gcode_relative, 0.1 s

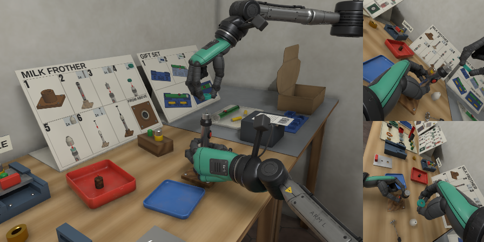R 555 -17 207, 1 0 -100, 58 82 0, 17, tips 16 30 124, 24 62 126, 6 61 125, -10 43 56, -22 41 51. L 527 36 88, 63 -75 -18, -77 -64 0, 16, tips 15 -29 124, 28 -59 125, 7 -60 125, -10 -42 56, -22 -41 51. Base. Camera 196 570 383, 56 -75 -34, -81 -59 -2

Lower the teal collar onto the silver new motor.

T1 G91 G1 X-1.9 Y3.6 Z0.3 A0.0 B0.0 C0.0 S2.4
T2 G91 G1 X0.0 Y0.0 Z0.0 A0.0 B0.0 C0.0 S0.9
